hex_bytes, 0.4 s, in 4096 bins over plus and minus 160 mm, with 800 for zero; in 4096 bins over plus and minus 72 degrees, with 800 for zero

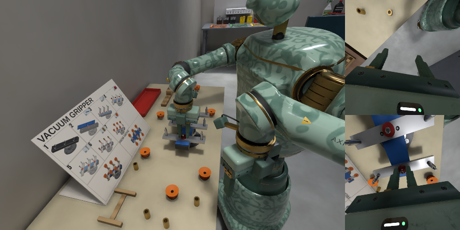R 13 462 558, -2 100 1, 95 2 -30, 19. L 141 384 268, 0 100 1, 93 0 38, 74. Base. Camera 566, -4 55 83, 100 7 0

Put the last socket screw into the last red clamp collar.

7E57EA7DC8017F7704D4680080080080080080052E800800800
